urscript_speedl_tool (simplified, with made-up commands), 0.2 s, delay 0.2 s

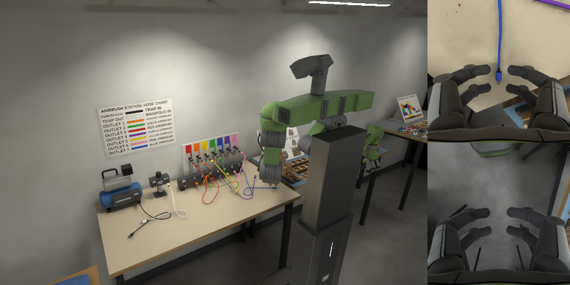R 917 788 1373, 0 100 0, -41 0 91, 25, tips 18 -21 131, 18 21 130, -18 21 131, -18 -21 131. L 375 939 1489, 0 100 0, 6 0 100, 26, tips 18 21 131, 18 -21 131, -18 -21 131, -18 21 131. Base. Camera 982, -1 39 92, 100 3 0

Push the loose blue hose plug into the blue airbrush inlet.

right: speedl(in_tool([0.000, 0.000, 0.000, 0.00, 0.00, 0.00]), a=5)
right: rq_move(204)
right: set_thumb([0.000, 0.000, 0.000])
right: set_index([0.000, 0.000, 0.000])
right: set_middle([0.000, 0.000, 0.000])
right: set_ring([0.000, 0.000, 0.000])
left: speedl(in_tool([-0.010, 0.007, 0.088, -0.03, 0.01, -0.04]), a=5)
left: rq_move(203)
left: set_thumb([0.000, 0.000, 0.000])
left: set_index([0.000, 0.000, 0.000])
left: set_middle([0.000, 0.000, 0.000])
left: set_ring([0.000, 0.000, 0.000])
set_base([0.000, 0.000, 0.00])
